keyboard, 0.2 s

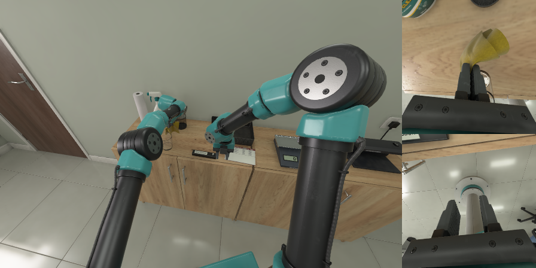R 105 564 504, 1 100 0, 99 -1 -11, 36. L -206 588 788, -11 96 26, 85 23 -47, 3. Camera 711, 0 65 76, 100 0 0

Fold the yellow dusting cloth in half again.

L> x3
